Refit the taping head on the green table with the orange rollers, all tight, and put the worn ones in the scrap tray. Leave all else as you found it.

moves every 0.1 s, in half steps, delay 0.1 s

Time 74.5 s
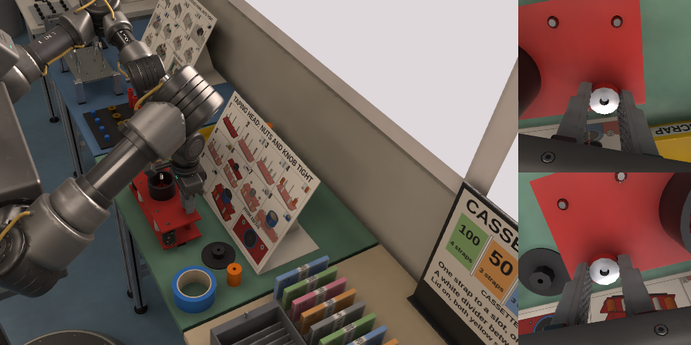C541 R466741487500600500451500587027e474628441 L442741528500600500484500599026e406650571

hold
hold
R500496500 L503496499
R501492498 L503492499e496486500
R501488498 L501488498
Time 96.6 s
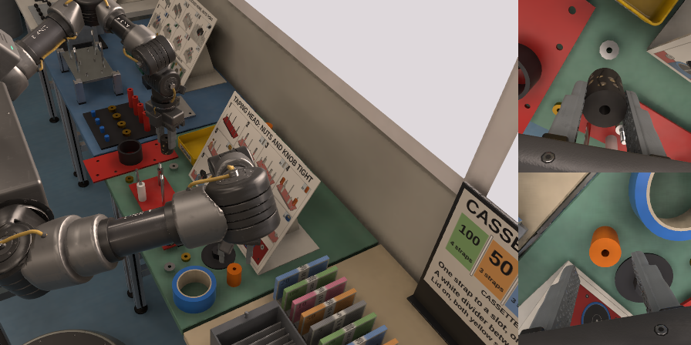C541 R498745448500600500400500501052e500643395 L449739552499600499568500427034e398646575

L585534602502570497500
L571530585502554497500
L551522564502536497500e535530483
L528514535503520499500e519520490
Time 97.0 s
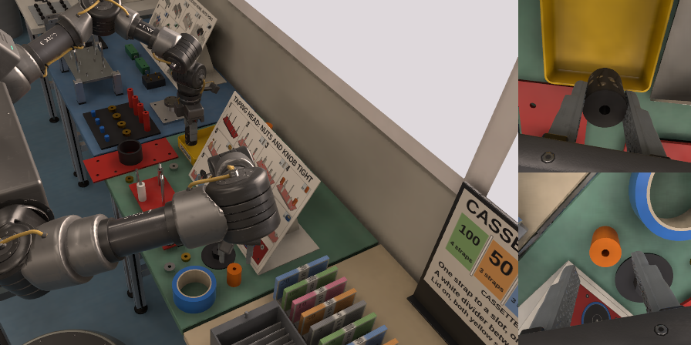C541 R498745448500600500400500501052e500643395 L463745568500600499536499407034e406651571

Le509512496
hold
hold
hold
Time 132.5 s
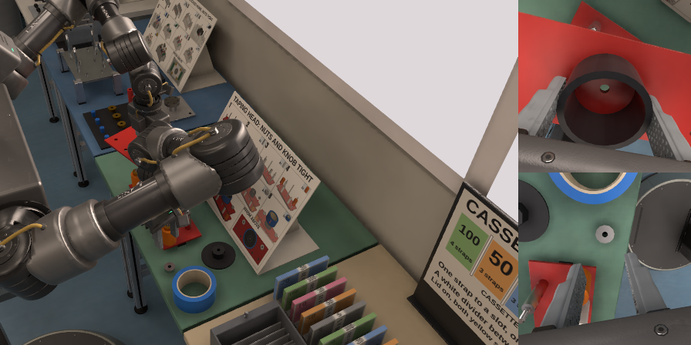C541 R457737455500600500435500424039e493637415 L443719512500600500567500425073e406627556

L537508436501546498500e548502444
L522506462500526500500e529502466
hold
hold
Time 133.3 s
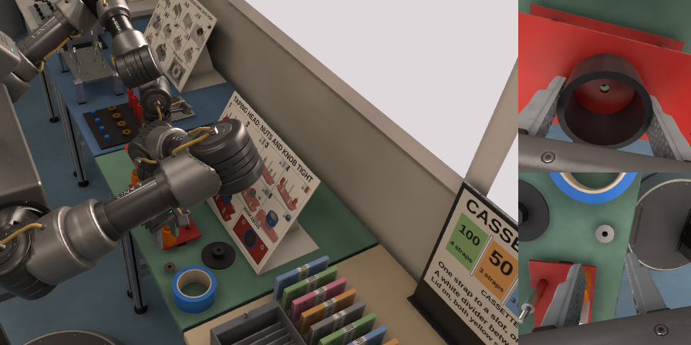C541 R457737455500600500435500424039e493637415 L448721504500600500549500413073e413628549

L497504498
L496508500500498500500
L497510501
L497510501
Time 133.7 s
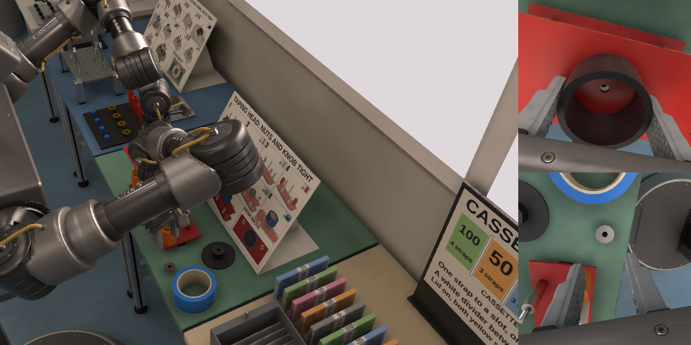C541 R457737455500600500435500424039e493637415 L448723504500600500550500413073e414629549

L498510499
L498508499
L500508500
L500508500
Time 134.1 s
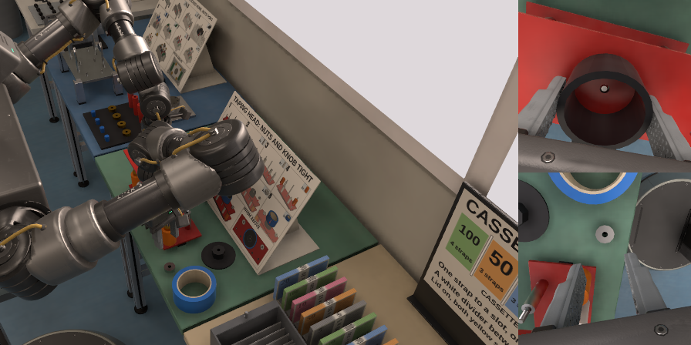C541 R457737455500600500435500424039e493637415 L448725504500600500550500413073e415631550

L500510500
L498510499
L498510499
L498510499
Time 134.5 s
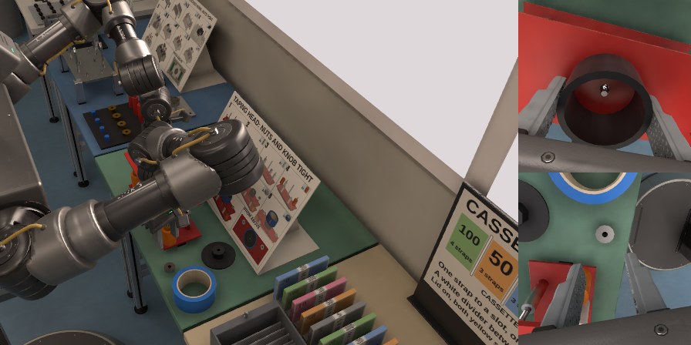C541 R457737455500600500435500424039e493637415 L448728504500600500550500414073e416632550

L500510500
L500508500
L500508500
L499508497
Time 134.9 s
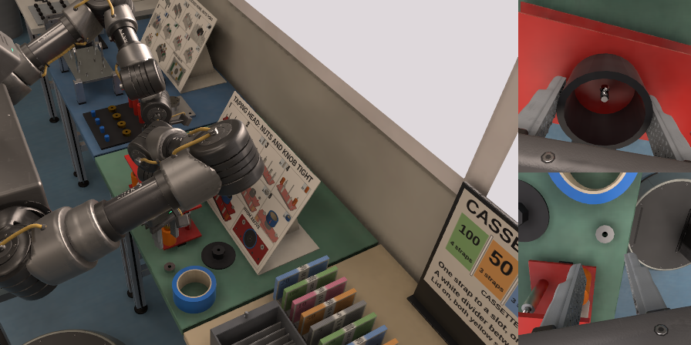C541 R457737455500600500435500424039e493637415 L448730504500600500550500414073e417634550

L499510497
L500510500
L500510500
L500508500
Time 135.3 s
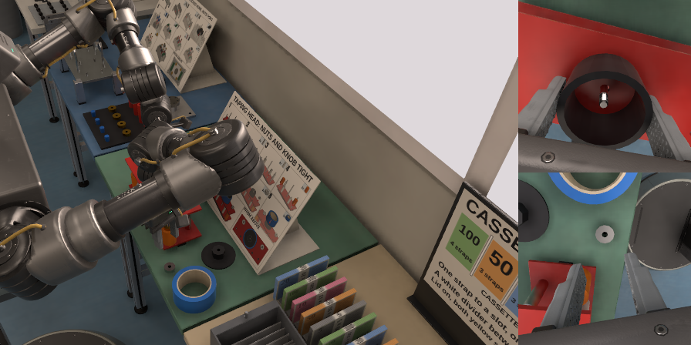C541 R457737455500600500435500424039e493637415 L448733504500600500550500413073e418636550

L498508499
L498510499
L500510500
L500510500
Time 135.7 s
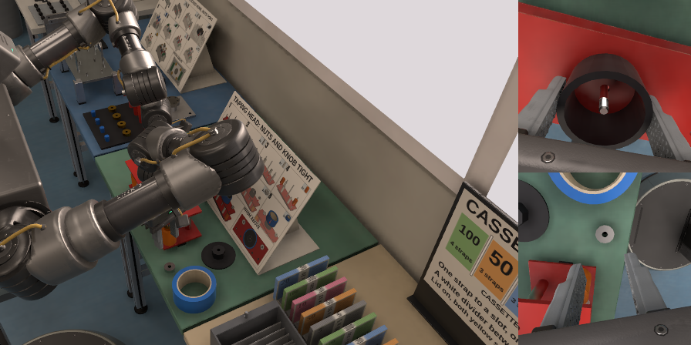C541 R457737455500600500435500424039e493637415 L448736504500600500550500413073e419638550

L500508500
L499510502
L500510500
L500510500
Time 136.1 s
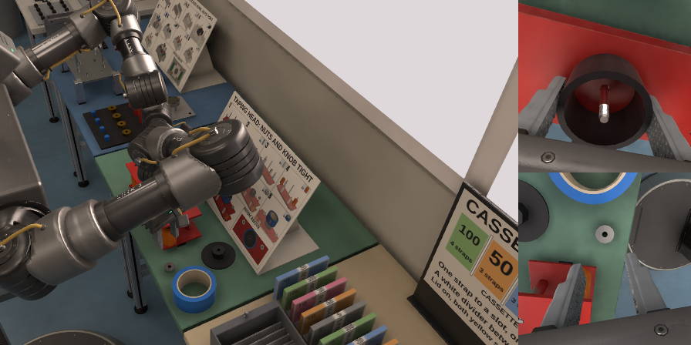C541 R457737455500600500435500424039e493637415 L448738504500600500550500413073e419640550

L500510500
L500510500
L500510500
L500506500501498498500
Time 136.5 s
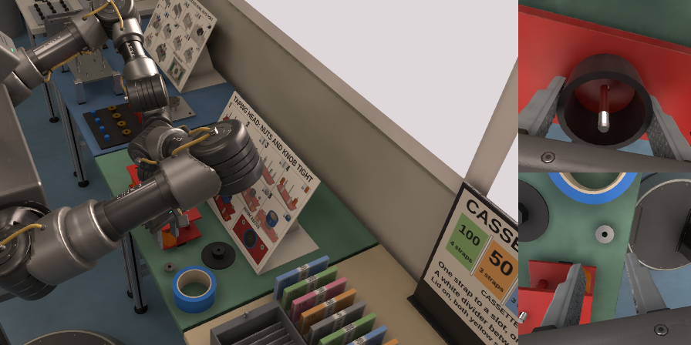C541 R457737455500600500435500424039e493637415 L448741504500600500550500413073e420642550

hold
hold
hold
L500500500500500500519
hold
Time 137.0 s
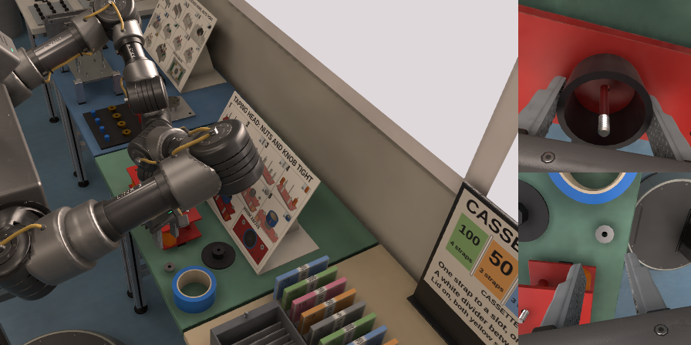C541 R457737455500600500435500424039e493637415 L448741504500600500550500413073e421642550

hold
hold
hold
hold
R500504500500484500500 L500486500e495484497
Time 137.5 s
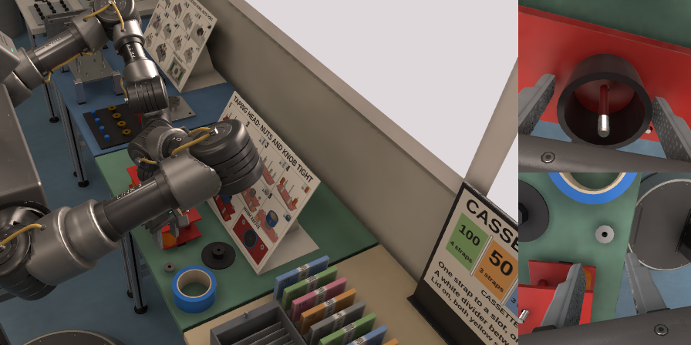C541 R457737455500600500435500424039e493637415 L448741504500600500550500413092e421642550

R501512498500454500500 L500462500e486466497
R501522498500420500503 L500438504500498500500e475450499
R499526497500396500500 L498426511500494500500
R500528500500384500500e506524510 L500434537500488500460
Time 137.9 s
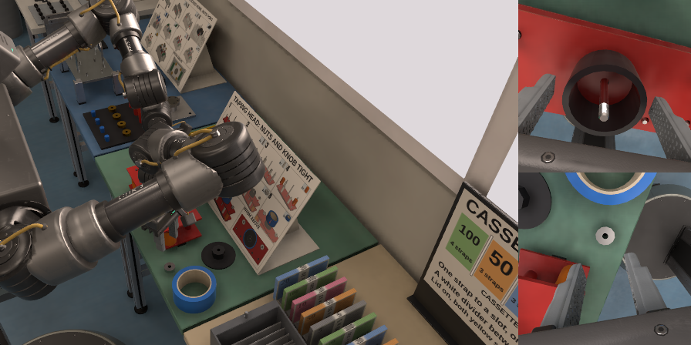C541 R457740454500600500465500406041e494641416 L448733504500600500551500414092e416634550

R499528502500378500500e505524512 L499458573500480500460
R499526502500378500500e502524513 L501490607500472500460
R499526502500378500500e507526508 L501518623500468500463
R500528500500378500500e507526508 L503542624500464500500
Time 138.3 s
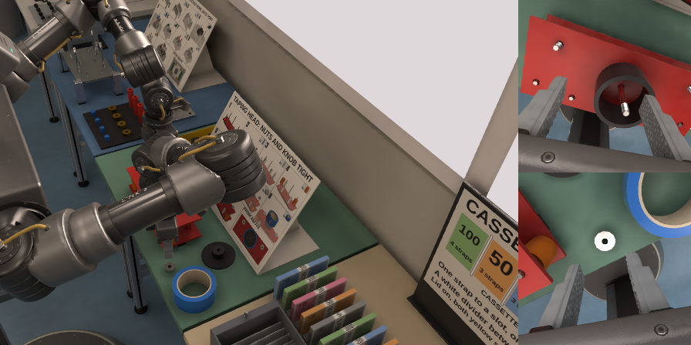C541 R457745454500600500543500410042e495645418 L448727519501600500562500422057e407633561

R500528500500380500500e507526508 L503564615500464500500
R500526500500390500500e508524507 L503584603500464500500
R500522500500412500500e506522506 L504594590500468500500
R500514500500442500500e501512505 L504588574502472501500
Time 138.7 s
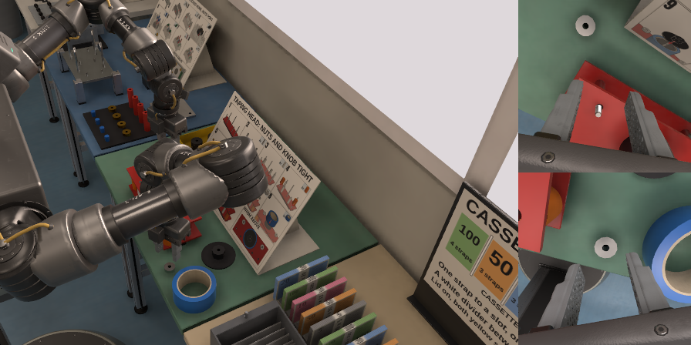C541 R457751454500600500593500464042e496650420 L449739540500600499579499439042e402645572

R500508500500472500500 L500574556503480499500
R500502500 L500548532501488498500
L499524513
L501506503
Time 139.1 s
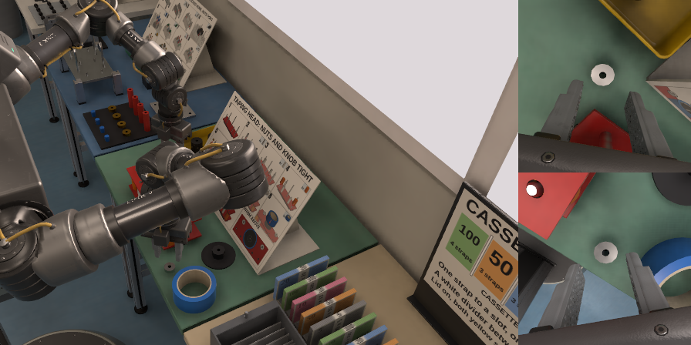C541 R457752454500600499598500482042e496651421 L449752550500600500586500449042e401653575

hold
hold
hold
R501518498 L498516499
R502534497 L498534499502500501500
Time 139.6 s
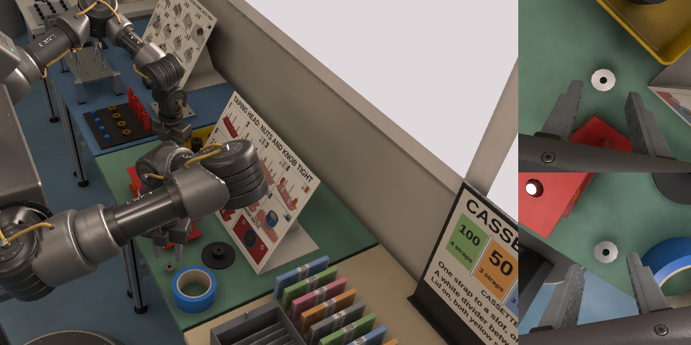C541 R457754454500600500598500481042e496652421 L449754550500600500586500449042e401653575

R502540497 L498540499
R502532501503500499500 L500532500
R500528500 L500526500
R498524499 L498522499
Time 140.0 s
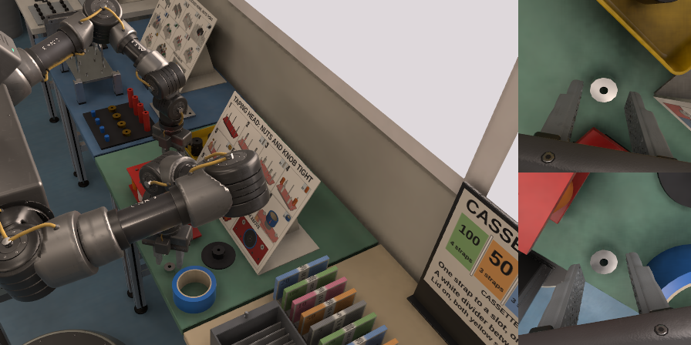C541 R458760454500600500598500481042e498658422 L449760550500600501586500449042e403658575

R498522499 L498522499
R500520500500500500460 L500520500500500500460
R502514501500500500460 L500514500500500500460
R500506500500500500464 L500506500500500500460
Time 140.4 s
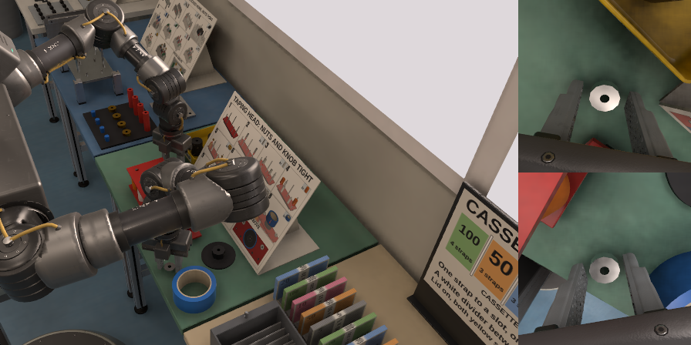C541 R457764454500600500598500481027e498662422 L449764550500600501586500449030e404661575

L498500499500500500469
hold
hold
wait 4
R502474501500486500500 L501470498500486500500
